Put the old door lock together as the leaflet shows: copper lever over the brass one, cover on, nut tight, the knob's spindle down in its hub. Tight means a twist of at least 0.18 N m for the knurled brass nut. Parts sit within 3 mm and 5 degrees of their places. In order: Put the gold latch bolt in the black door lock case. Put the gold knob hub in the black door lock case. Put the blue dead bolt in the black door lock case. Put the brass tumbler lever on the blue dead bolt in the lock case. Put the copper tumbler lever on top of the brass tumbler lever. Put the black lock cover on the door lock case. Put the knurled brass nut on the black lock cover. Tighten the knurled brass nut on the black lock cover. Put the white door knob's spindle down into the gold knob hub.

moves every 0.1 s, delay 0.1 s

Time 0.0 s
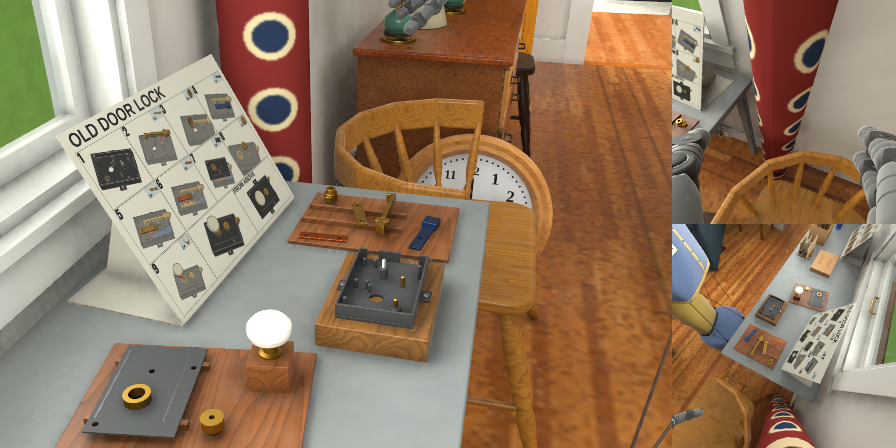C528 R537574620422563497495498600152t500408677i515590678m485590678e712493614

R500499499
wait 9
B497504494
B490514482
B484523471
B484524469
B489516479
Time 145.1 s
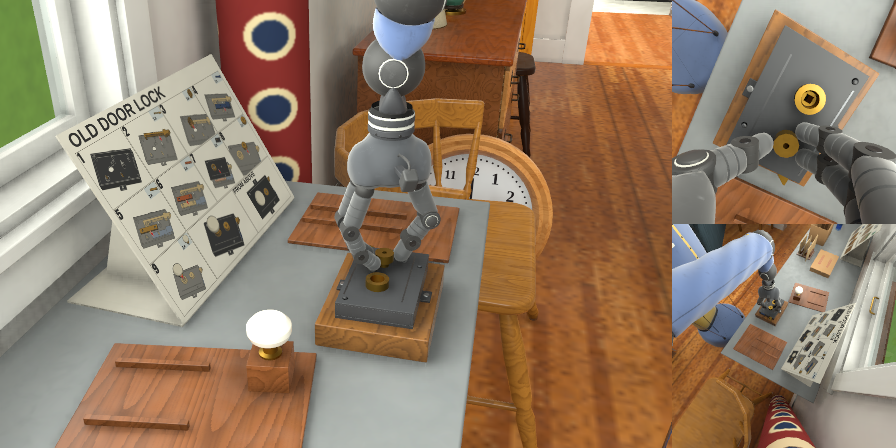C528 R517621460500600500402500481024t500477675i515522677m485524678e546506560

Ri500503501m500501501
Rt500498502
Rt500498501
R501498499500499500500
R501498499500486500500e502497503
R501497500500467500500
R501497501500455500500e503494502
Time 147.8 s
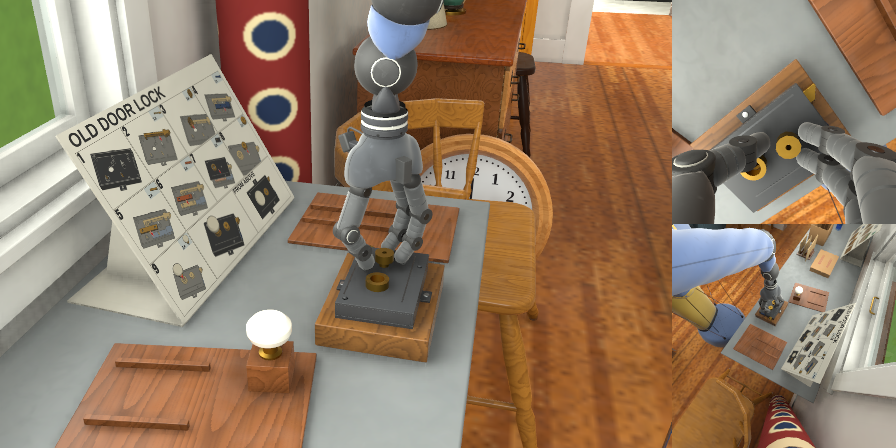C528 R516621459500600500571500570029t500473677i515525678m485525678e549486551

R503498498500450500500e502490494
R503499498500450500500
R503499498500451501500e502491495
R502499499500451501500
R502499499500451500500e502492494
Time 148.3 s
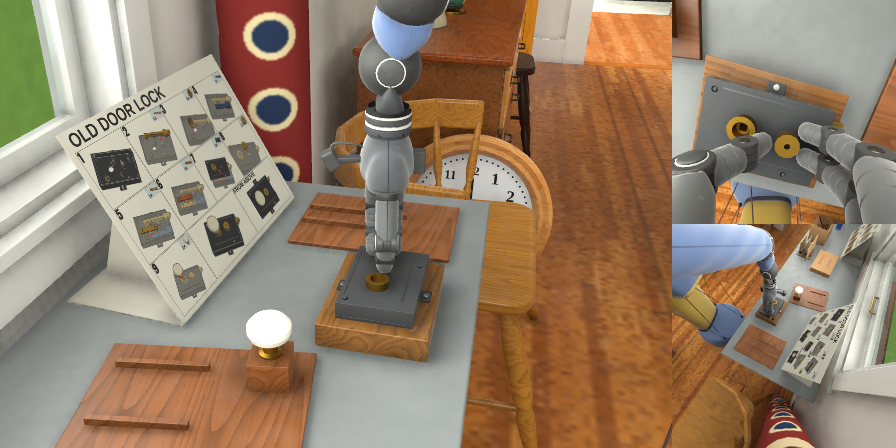C528 R517621459500600501495499600028t500475676i515525678m485525678e550481548

R502500500500451500500
R502500500500451500500t500506500i500494500m500493500e503492496
R502499500500451500500i500495500m500495500
R502499500500452500500t500509497i500493498m500493497e503491496
R502499500499466500500t500504500i500495500m500494500
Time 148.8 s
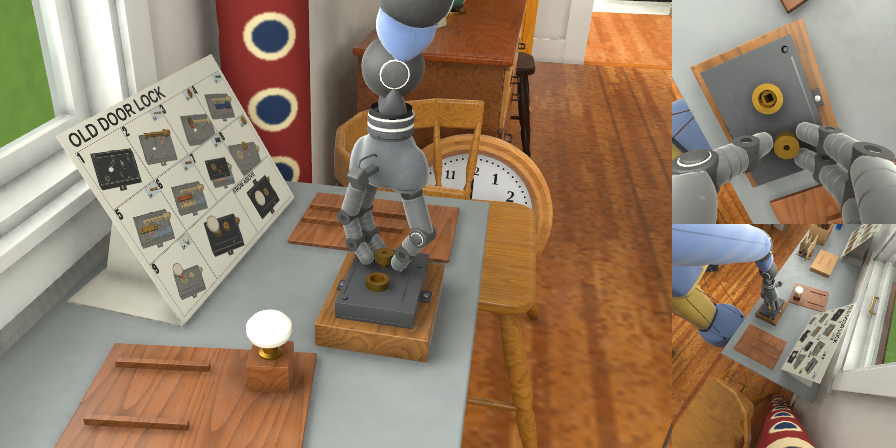C528 R517621459500600501417499556021t500478677i515521678m485521679e552476544

Rt500501500i500499500m500498500
R501498499500498500500t500511496i500491497m500491497
Rt500522490i500484493m500483493
R501499499500502500500t500526487i500480491m500479491
R501498499500517500500t500524489i500482493m500481492
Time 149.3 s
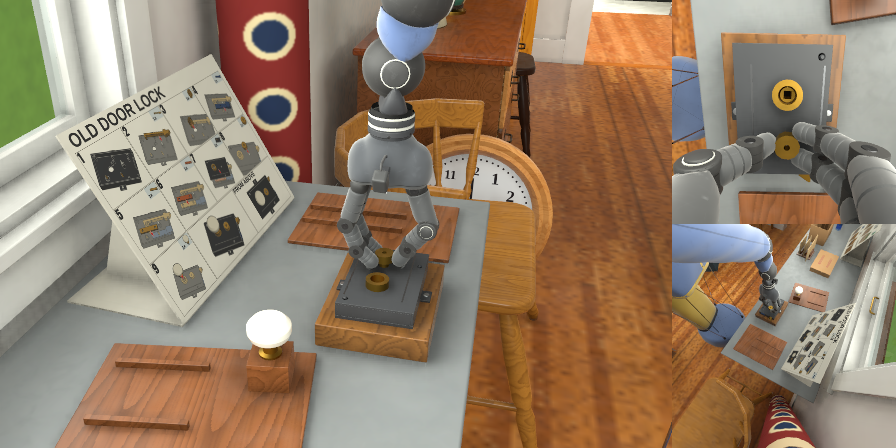C528 R518621459500600500404500529014t500481676i515518677m485518678e553474544

R500498498500536500500t500519492i500486495m500484494e497508504
R500498498500546500500
R500498498500549500500t500521490i500484494m500482493
R499498499500549500500t500525488i500481492m500479491e496513507
R499498499500550500500
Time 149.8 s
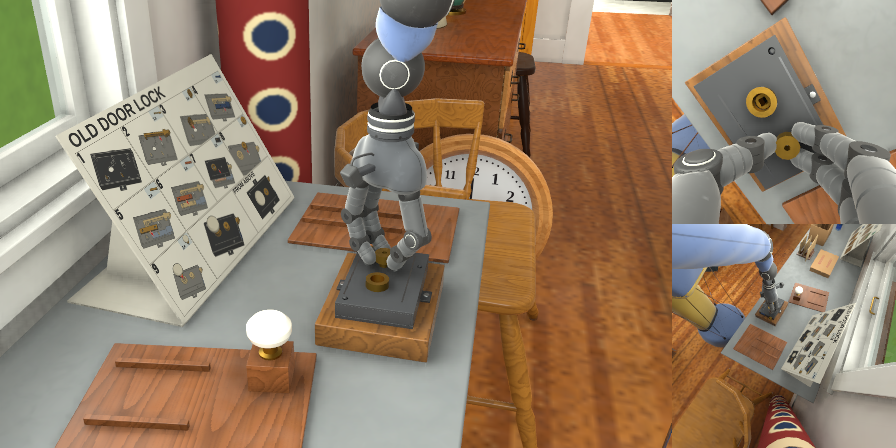C528 R517622459500600500448500585013t500482676i515517677m485518678e551479547

R499498499500549500500
R499498499500549499500e497512506
R499498500500550499500
R499498500501549500500
R500498500501550500500e497512507
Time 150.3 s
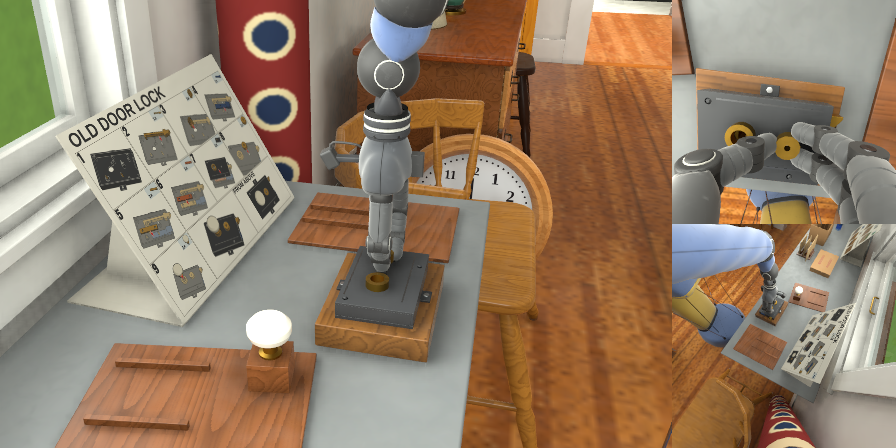C528 R516622459501600500528500596013t500482676i515517677m485518678e550484550

R500498500500549500500
R500498501500550500500e499511508
R500498501500550500500
R500498501500549500500e499511507
R501498501500549500500
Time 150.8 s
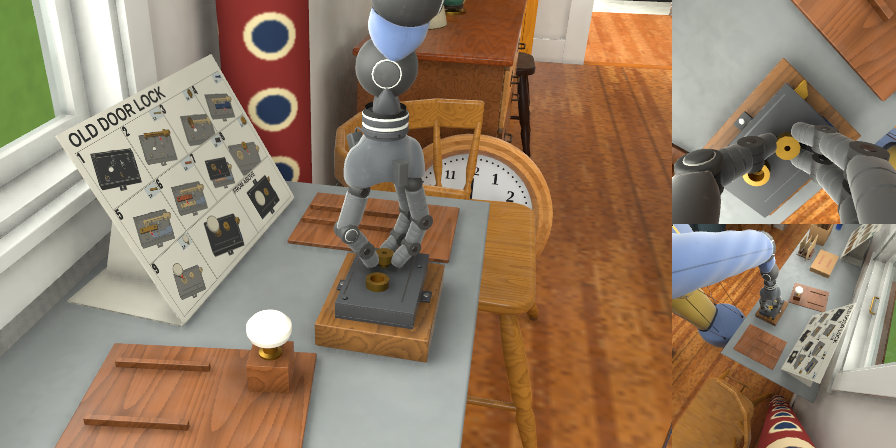C528 R516622460501600500594500534013t500482676i515517677m485518678e549490553

R501498501500549500500
R501498501500548499500e499510506
R501498501501547499500
R502498500501547500500
R502498500500547500500e500509506
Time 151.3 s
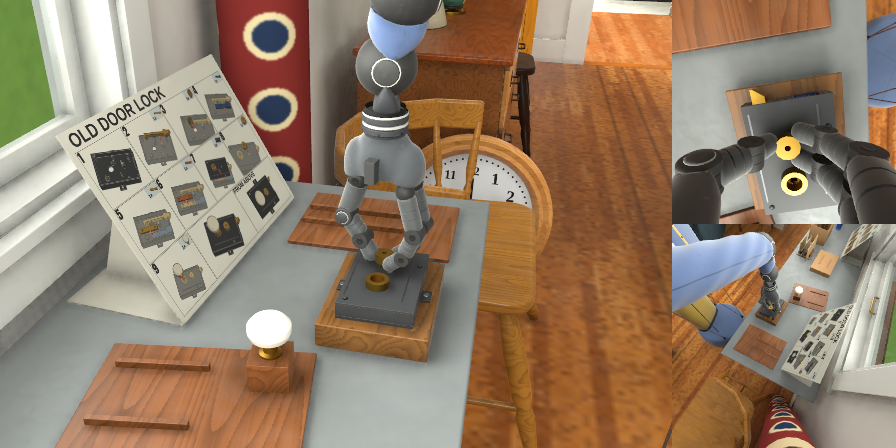C528 R516622460501600499585499447013t500482676i515517677m485518678e548495557

R502498500500547500500
R502498500500547500500
R502498500500548500500e499510504
R502498500500547500500
R502498499501548499500e498507502
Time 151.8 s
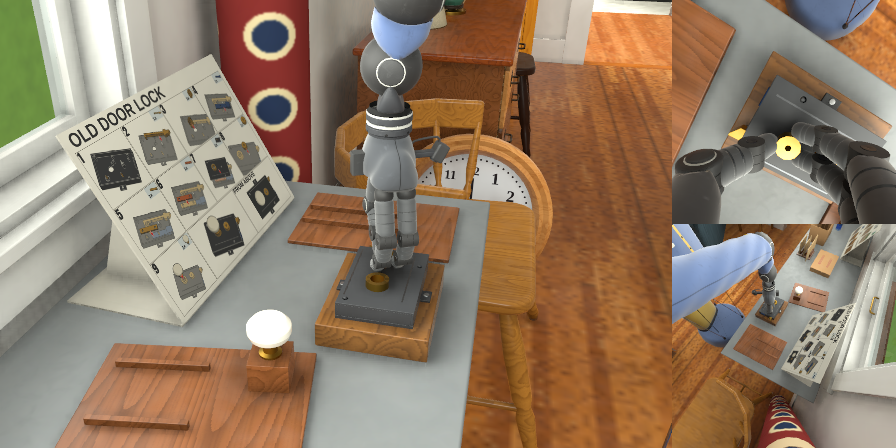C528 R517622461500600499513499401013t500483675i515517677m485519678e548500559

R501497499500548499500
R501498499500547500500e499508502
R501498499500548500500
R501497499501548500500e498507501
R501498499501541500500
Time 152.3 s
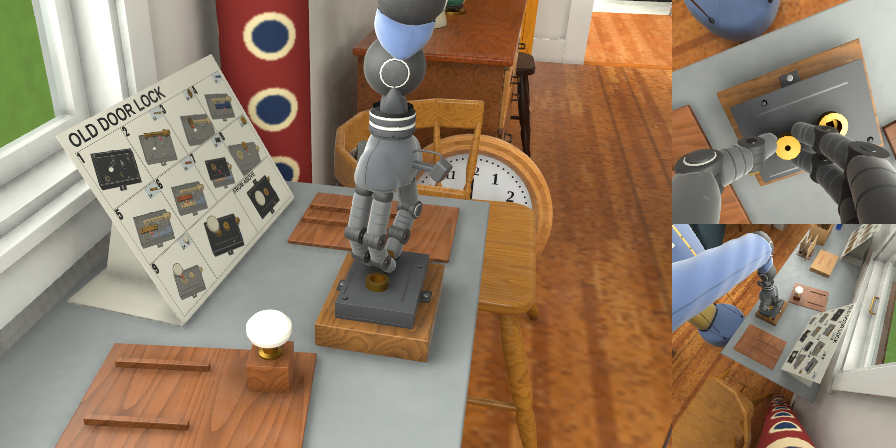C528 R518622460499600499431499427013t500482676i515517677m485518678e547504560

R500498499500523500500
hold
hold
R500498500500507500500e502490497
R500498500500514500500e503483494
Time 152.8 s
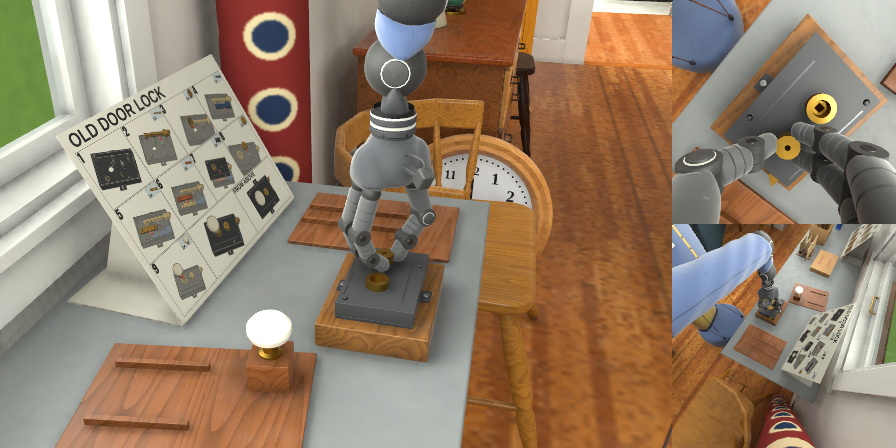C528 R518622460499600500410499457013t500482676i515517677m485519678e546505560

R500497500501517500500
R500498499500516500500
R500498499500510500500
hold
hold
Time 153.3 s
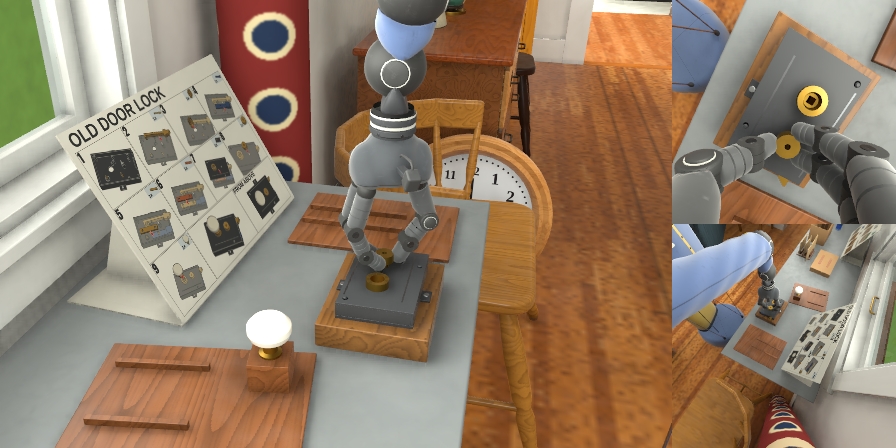C528 R518622460499600500402499480013t500482676i515517677m485518678e547502559

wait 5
Rt500520490i500485494m500483493
Rt500508497i500494498m500493498
Rt500499500i500501500m500501500
R501498499t500499500i500502500m500502500
Rt500498500i500503500m500503500
Rt500497500i500504500m500504500
Rt500494500i500507500m500507500
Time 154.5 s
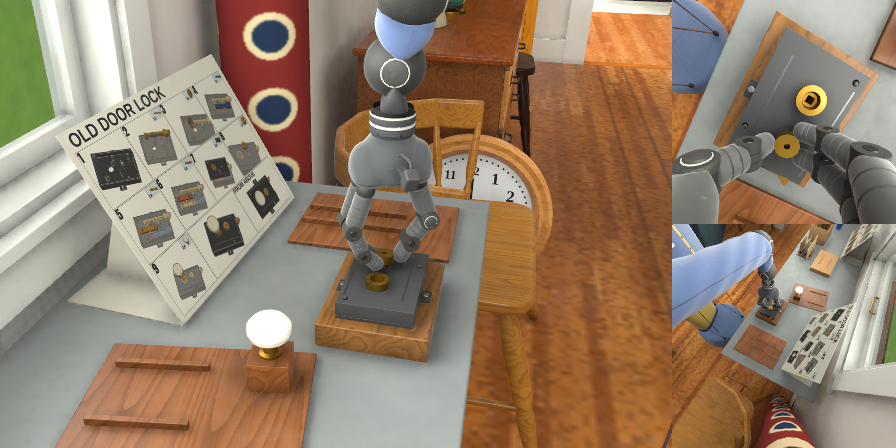C528 R518621460499600500402499481020t500478676i515520678m485521678e547501559

Rt500494500i500507500m500505500
Rt500496500i500504500
hold
R501497499
R501488499e504491501
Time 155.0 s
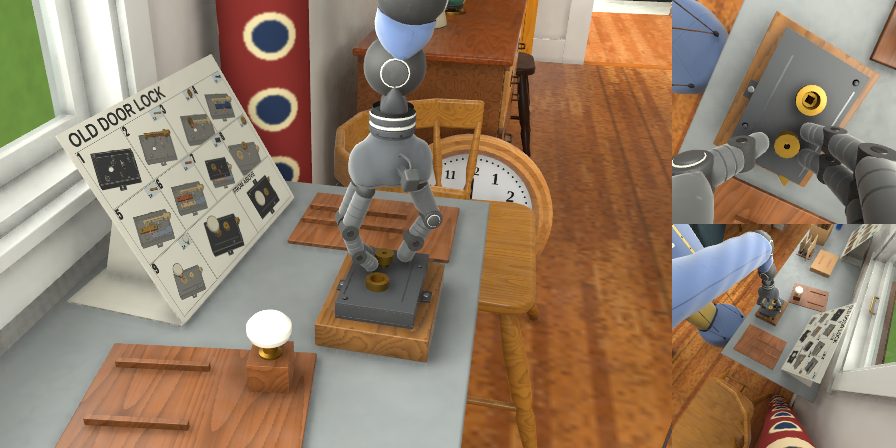C528 R518621460499600500402499481032t500472676i515527678m485526678e547501559

R500476498500499501500t500496500i500504500m500504500
R496462493499492507500t500488500i500512500m500512500
R491455485498483514500t500483500i500517500m500517500
R483457475499472521500m500514500e511475499
R476466466501462524500i500508500e505481492
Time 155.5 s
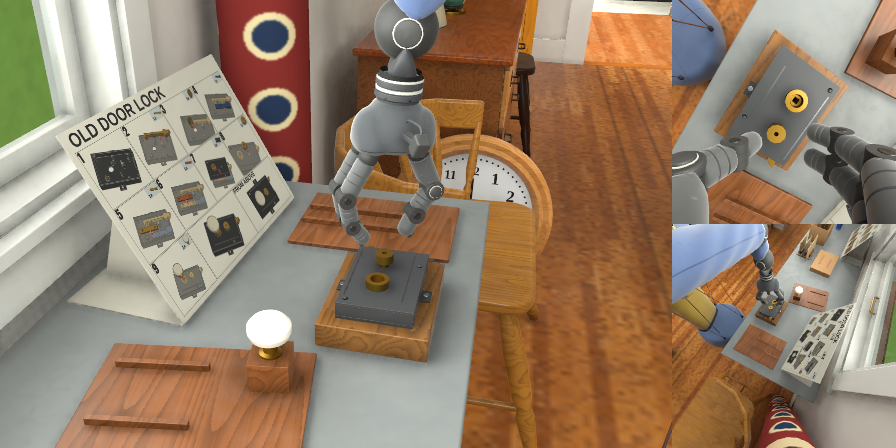C528 R515607457489599497406489468052t500462677i515537678m485536678e551492560

R471476461505457519500t500497500e497487484
R467484460510456513500e490492475
R466492459512456510500e490487466
R467498459513456509500e489488463
R467503459514457508500e486494461
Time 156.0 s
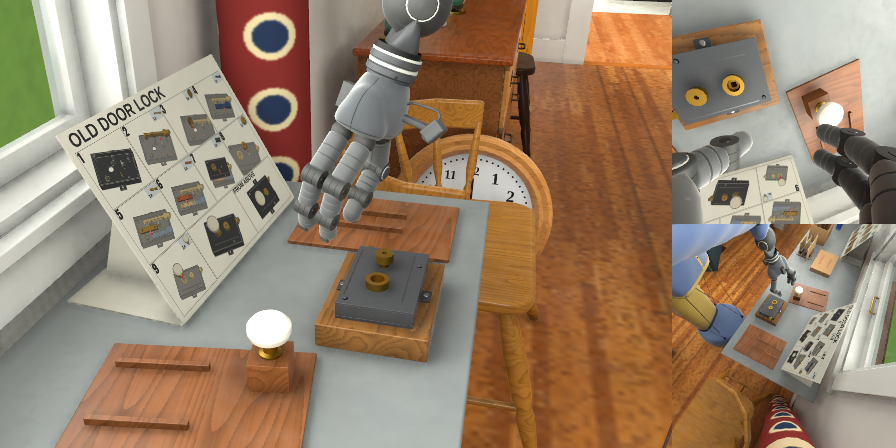C528 R498596437466593489461475411067t500454676i515544678m485544678e549482547

R466514458515458505500e480503452
R468523461515463502500e479507448
R478526472510476501500
R490523486504490502500
R498514497
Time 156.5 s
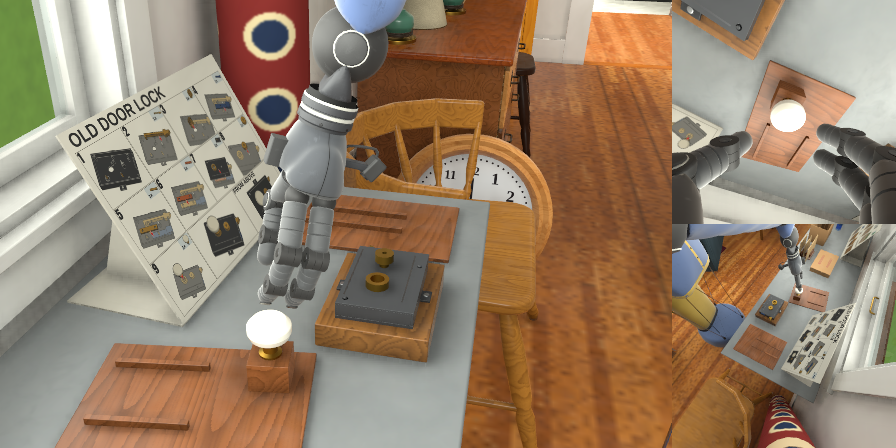C528 R481605416468594490529500404068t500454676i515544678m485544678e540483521

hold
hold
R501500498500500500500
R501502498
R500509498
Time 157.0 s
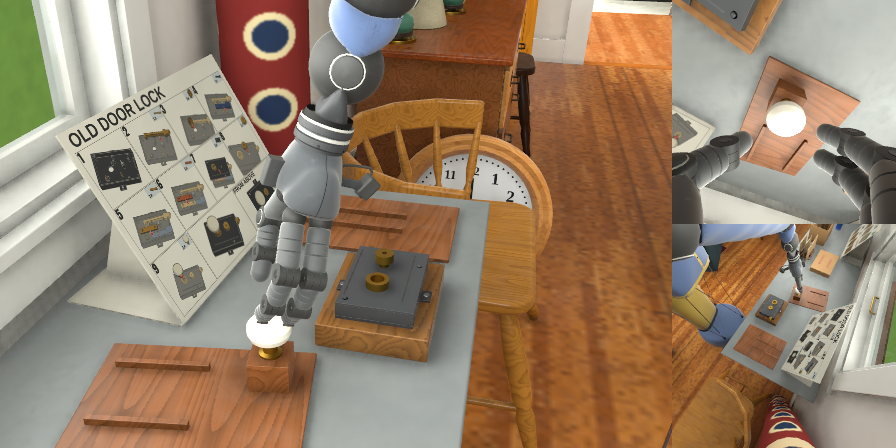C528 R481608416467594489530500405068t500454676i515544678m485544678e539484521

R499516499500501500500
R500518499
R501517499e495511497
R501513499
R501510499
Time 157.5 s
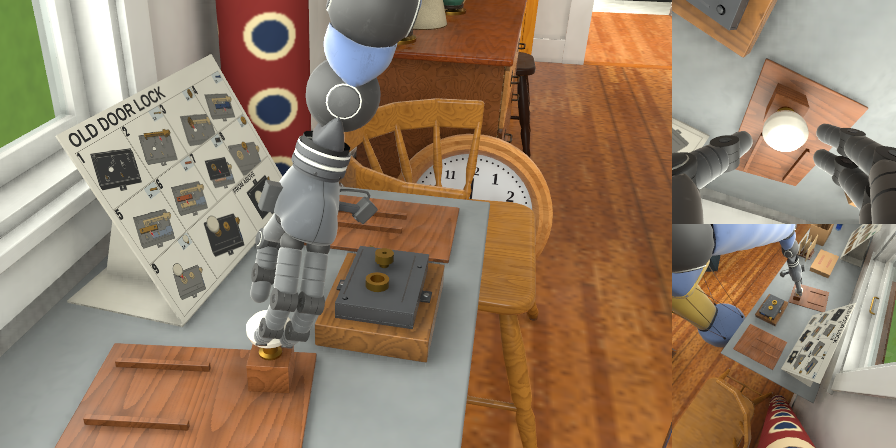C528 R480616416468594490529500404068t500454676i515544678m485544678e537489520

R501507500
R501505499
hold
hold
Rt500505500i500495500m500495500
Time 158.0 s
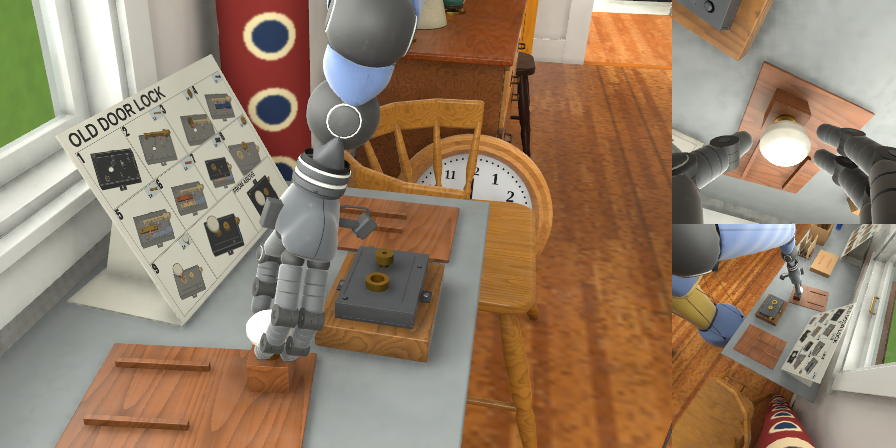C528 R480620416467594490529500404068t500454676i515544678m485544678e535492519

hold
Rt500505500m500495500
Rt500505500i500495500m500495500
Rt500505500i500495500m500495500
Rt500505500m500495500
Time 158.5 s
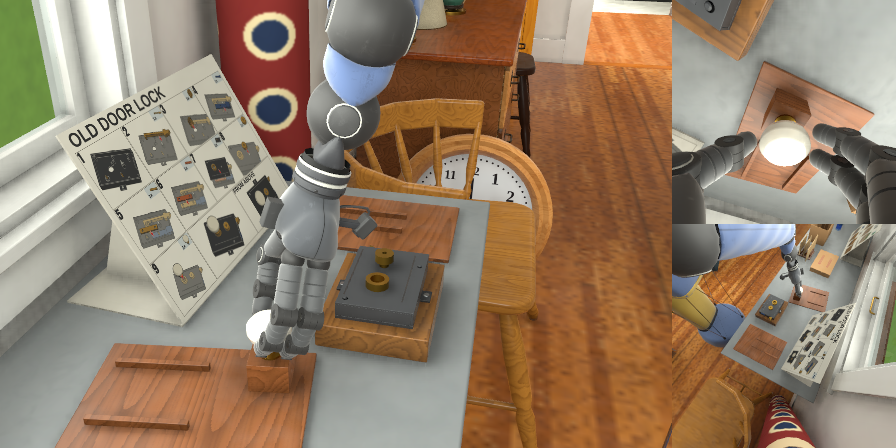C528 R480620416467594490529500404057t500460677i515539678m485539678e535491519

Rt500505500i500495500m500495500
Rt500505500i500495500m500495500
Rt500499500m500499500
Rt500503499i500498500m500497499
Rt500510498i500495499m500493498
R501499500t500516496i500491498m500489497
Ri500490497m500489497
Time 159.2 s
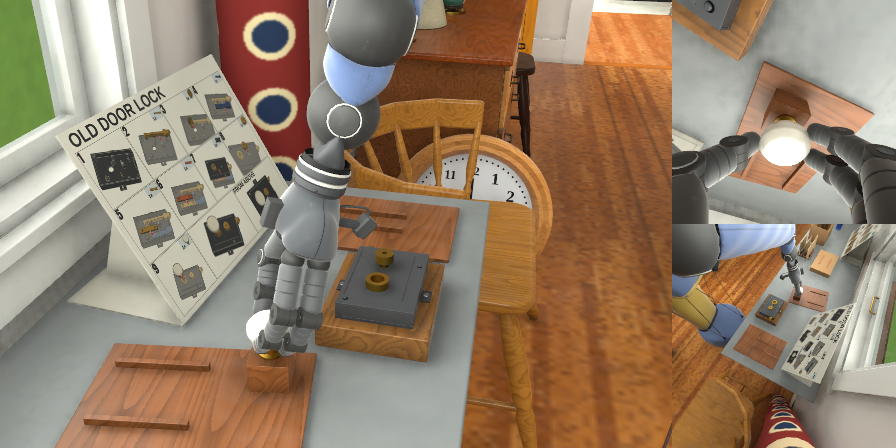C528 R480620416467594490529500404045t500465677i515533678m485533678e535491519

Rt500516496i500488497m500487497
Rt500515496
hold
R501498499
R501496499
R501492499
R501487499
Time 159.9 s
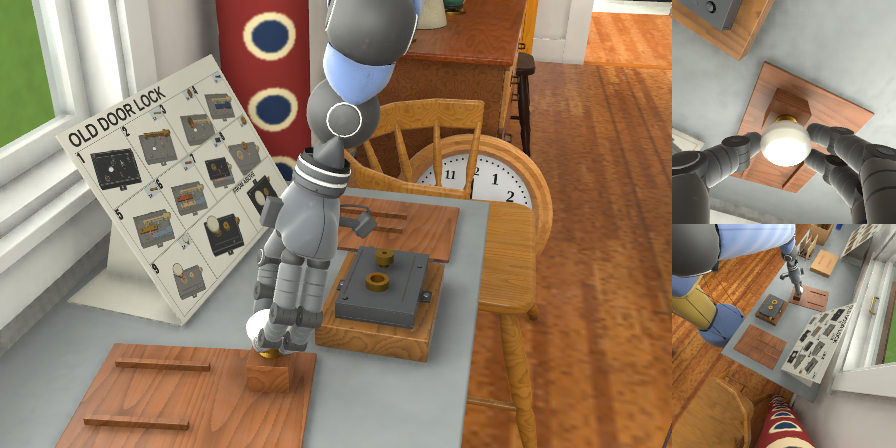C528 R480619416467594490529500404044t500466676i515533678m485533678e536491520

R501482499
R501478499e505489501
R501477499e506486501
R501478498e505489501
R501483499
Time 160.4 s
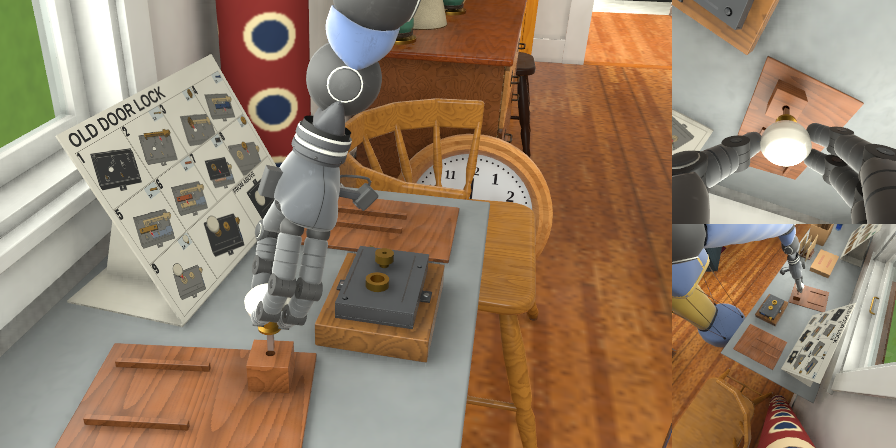C528 R480608416467594490529500404044t500466676i515533678m485533678e539484520

R501490499
hold
R501498499
hold
R502496500
R505486503
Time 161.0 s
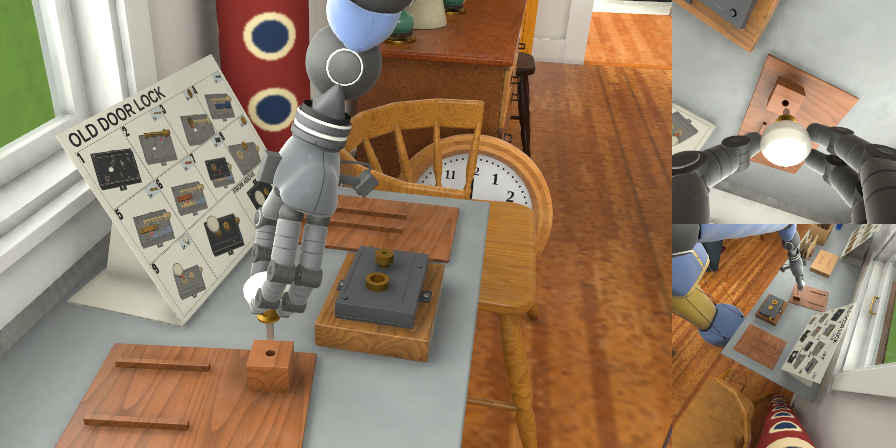C528 R480606416467594490529500404044t500466676i515533678m485533678e539483521

R510475508500501500500
R524470520500504500500
R538473531501506500500e520480530
R547481540501507500500e522482536
R551492544501508499500e521489539
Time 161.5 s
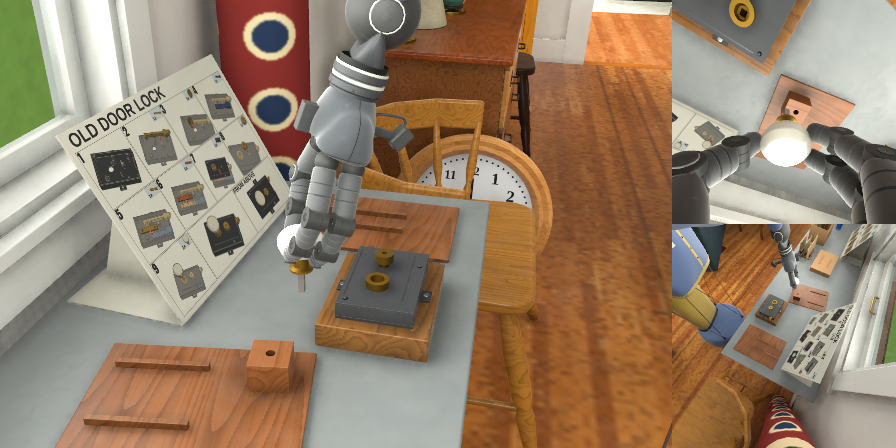C528 R495594429466594492522500402044t500466676i515533678m485533678e549474534

R549505544501508499500e517498537
R544515539501507499500e512504532
R531520526501504499500e504509520
R518520513501502499500e498511509
R508513504e496509504
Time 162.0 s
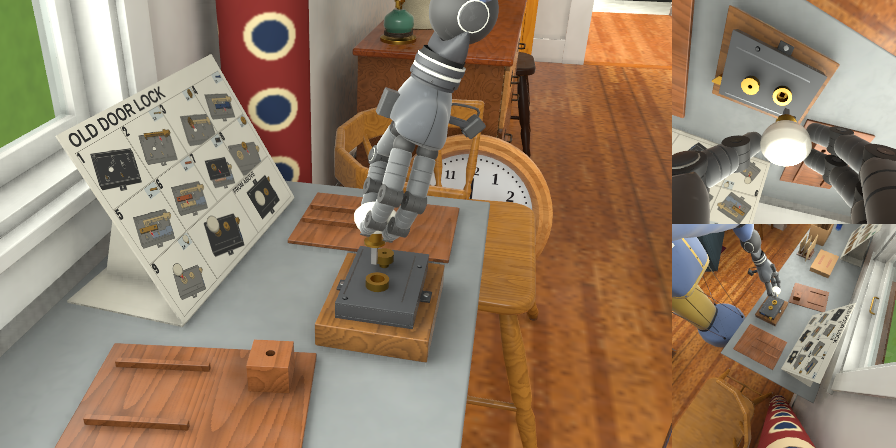C528 R514601447465594496512500401044t500466676i515533678m485533678e554475548

Re498504502
hold
hold
R502504500
R501509500
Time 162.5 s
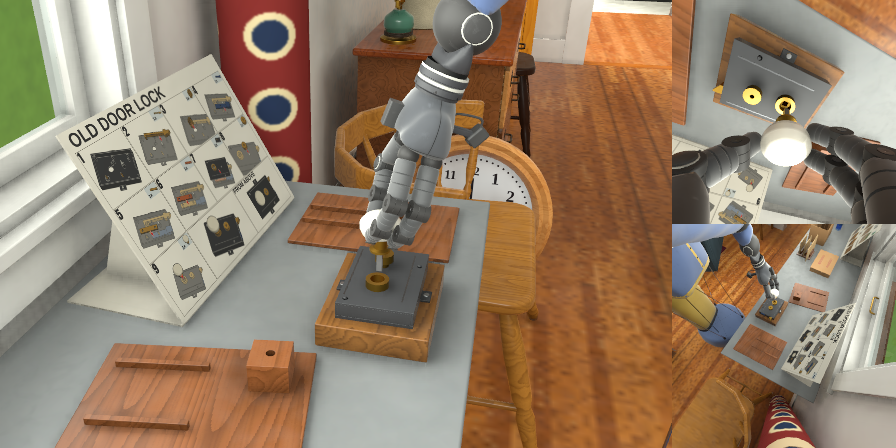C528 R515602447466594496512501401044t500466676i515533678m485533678e554475548

R500511500
R500509500
R501506500500501500500
R501502499
R500501499500500500500
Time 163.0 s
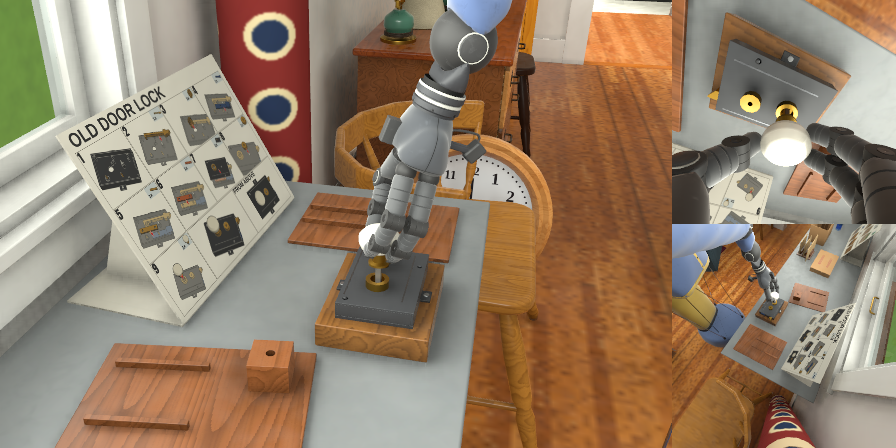C528 R514608448466594497511501401044t500466676i515533678m485533678e551479547

R499503499
R500504499
R501504499
hold
hold
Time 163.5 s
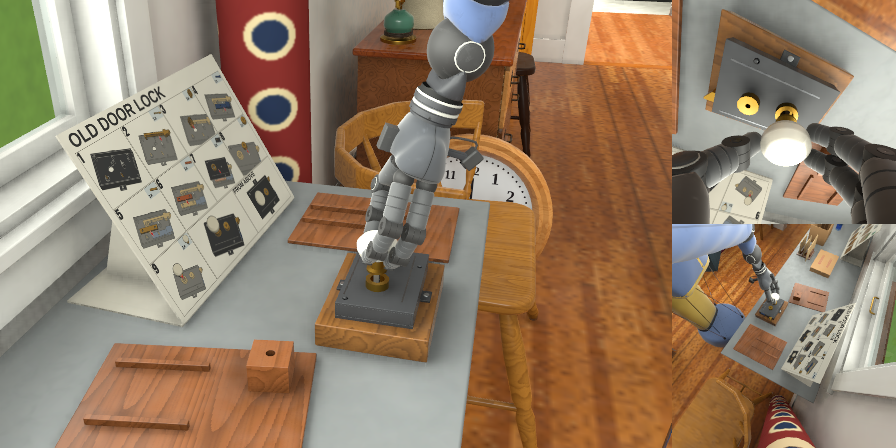C528 R514610448466594497512500401044t500466676i515533678m485533678e550481547

R502498499
hold
R501499499
R501502499e499501500
R501505499
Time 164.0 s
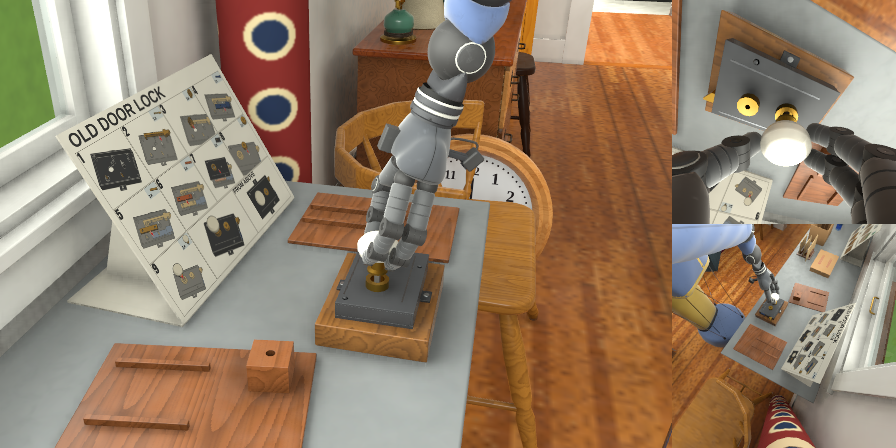C528 R514611447466594496512500401044t500466676i515533678m485533678e550481546

R501506499
R501506500
R501503500
R501502499t500512497i500492498m500491498
Rt500504499i500497499m500497499
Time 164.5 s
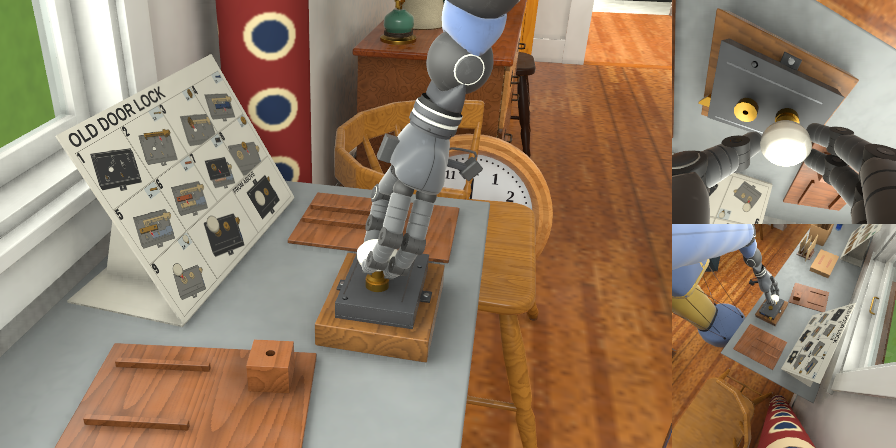C528 R514614448466594496512500401044t500466676i515533678m485533678e549482546

Rt500499500i500501500m500501500
Rt500498500i500502500m500502500
Rt500497500i500503500m500503500
Rt500496500i500504500m500504500
Rt500492500i500507500m500508500
hold
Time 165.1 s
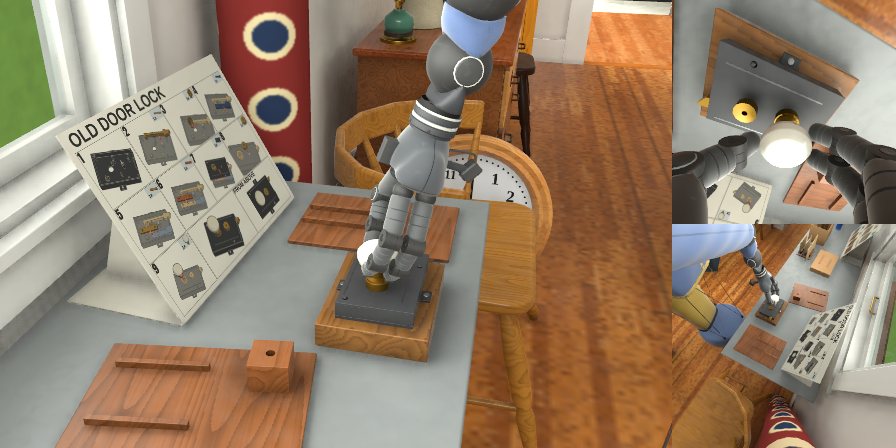C528 R514614448466594497512500401051t500462677i515536678m485536678e548483546

Rt500496500
Ri500502500
R501497499
R501489499
R502480499
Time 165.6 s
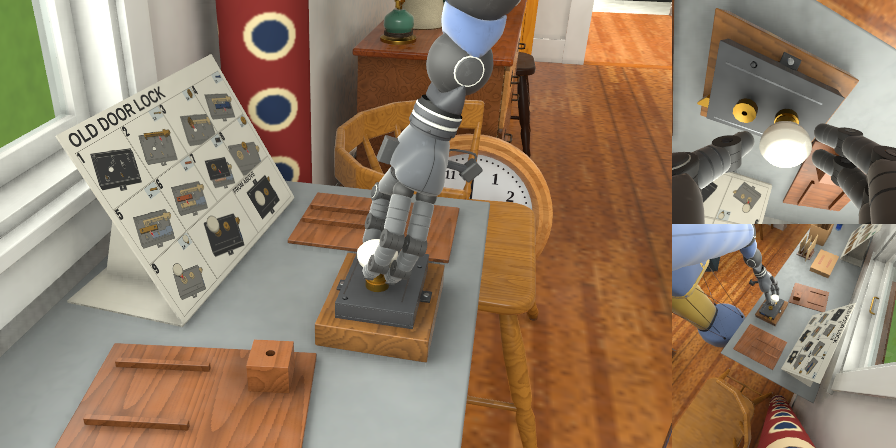C528 R514614448466594496512500401063t500456676i515542678m485542678e549483546

R504471500e513484507
R508466501e517480508
R515462503e520479511
R521462505e521480514
R520468505e518483513
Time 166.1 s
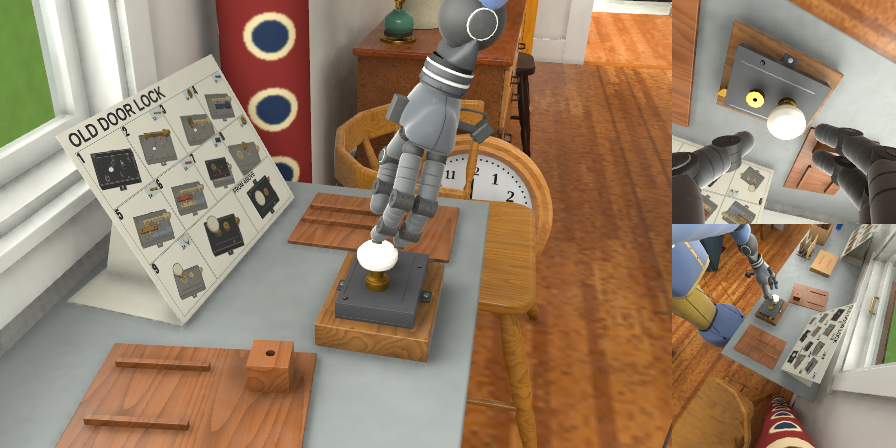C528 R517599448466594496512500401064t500456676i515542678m485543678e556473549

R515477503e514488509
R508489501
hold
R501498499
hold
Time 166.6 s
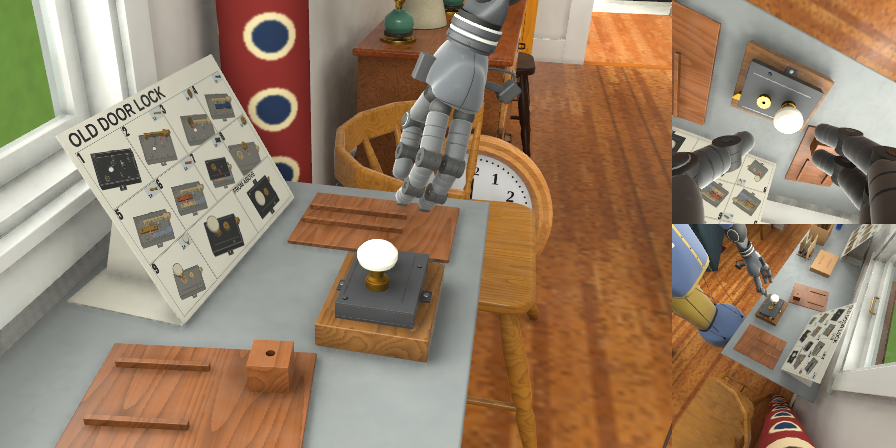C528 R523589450466594496511500401064t500456676i515542678m485543678e563467553

hold
hold
hold
hold
hold
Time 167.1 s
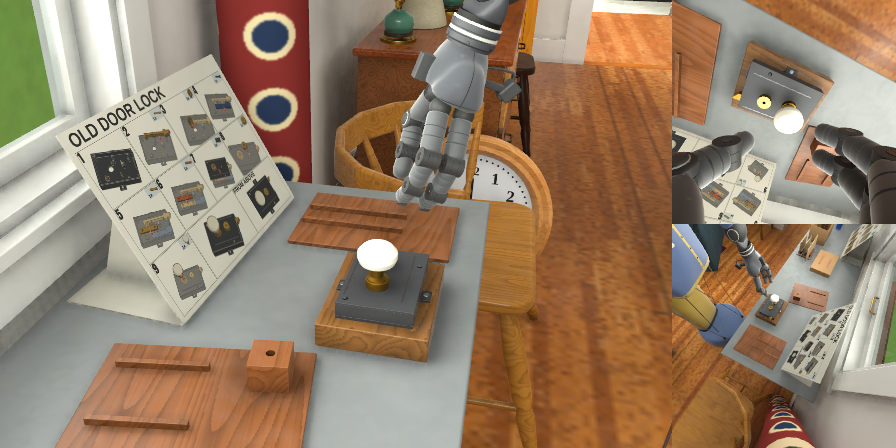C528 R524589451466594497511500401064t500456676i515542678m485543678e563467553

hold
R501499499
hold
hold
hold
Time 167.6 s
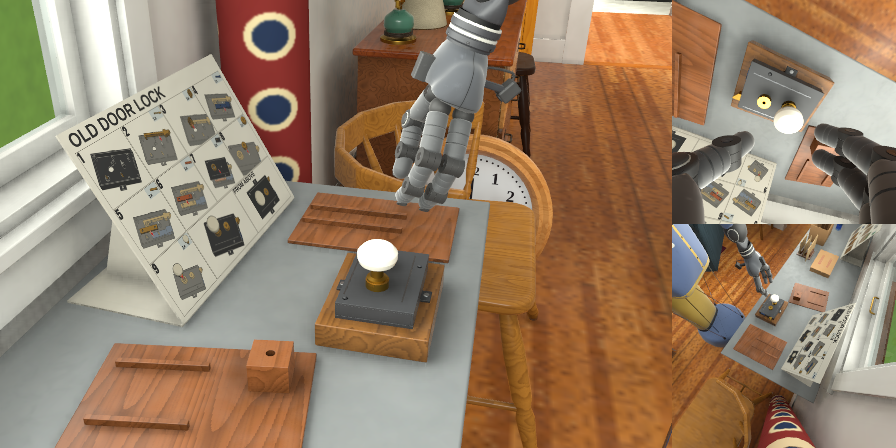C528 R523589450466594497511500401064t500456676i515542678m485543678e563467553

done
